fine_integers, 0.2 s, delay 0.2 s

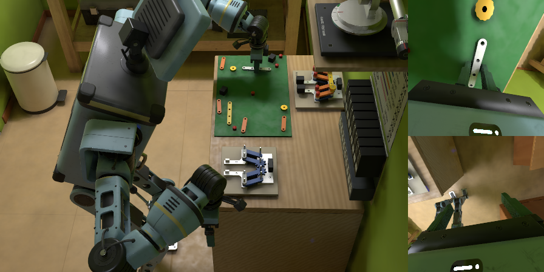R 329 -383 221, 0 0 -100, 0 -100 0, 110. L 469 485 22, 0 0 -100, 7 100 0, 24. Base. Camera 417 -1182 1563, -7 64 -76, 100 5 -5
32885,-38319,22148,-31415,2,-7,11000,46866,48451,2209,1168,31376,38,2423,0,0,0

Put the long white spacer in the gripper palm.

32887,-38318,22146,-31414,1,-7,11000,46868,48445,2907,1160,31375,39,0,-10,14,0
